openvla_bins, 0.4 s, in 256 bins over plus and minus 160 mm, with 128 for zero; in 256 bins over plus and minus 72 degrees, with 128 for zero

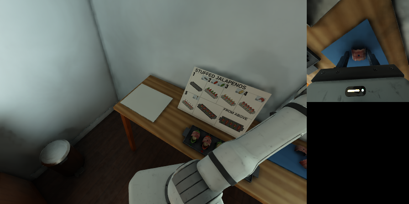R 665 221 763, 0 66 75, 89 -34 31, 55. Base. Head -9 48. Camera 1568, 0 -66 -75

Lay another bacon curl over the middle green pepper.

128 131 132 128 128 128 127 128 128 128 128 128
